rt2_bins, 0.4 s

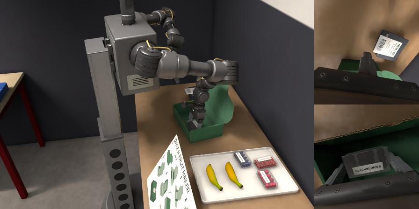R 355 -59 828, -18 0 -98, -2 100 0, 102. L 369 268 952, 20 0 -98, 98 0 20, 0. Base. Camera -151 -1258 1835, 20 81 -55, 96 -27 -5

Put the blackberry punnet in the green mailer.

0 128 128 112 128 128 128 31 128 128 128 128 128 128 255 128 128 128
